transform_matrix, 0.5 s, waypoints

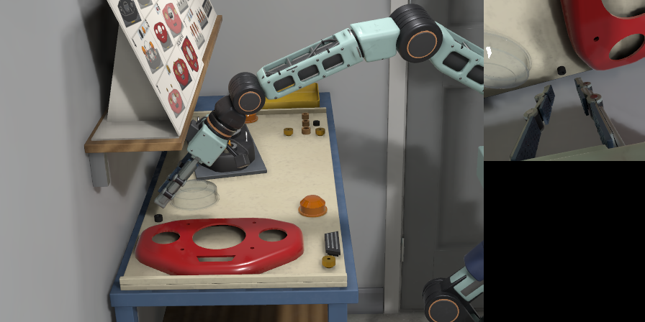R 810 199 80, 64 0 -76, 0 100 0, 42. Base. Camera 524 1719 809, 7 -91 -40, -100 -6 -5
matrix: -0.765 0.004 0.644 0.810 0.002 1.000 -0.004 0.199 -0.644 -0.002 -0.765 0.080; gripper: 0.042
base: 0.000 0.000 0.000

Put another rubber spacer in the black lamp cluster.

matrix: -0.765 0.004 0.644 0.827 0.002 1.000 -0.004 0.198 -0.644 -0.002 -0.765 0.037
